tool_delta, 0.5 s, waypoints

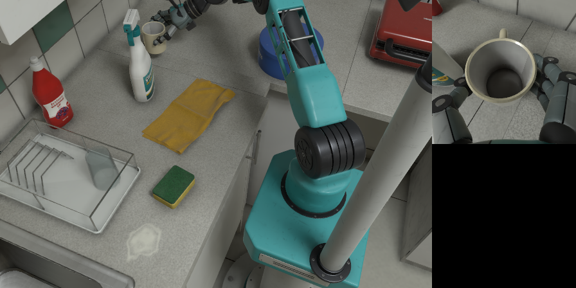R -182 735 1025, -83 54 -13, -15 0 99, 64, tips 0 -42 122, 19 36 123, 0 37 123, -19 36 123. Camera 833, 0 78 62, 100 0 0

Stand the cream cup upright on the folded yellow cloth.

R452420424510500494485t500519498i500488499m500488499r500489499
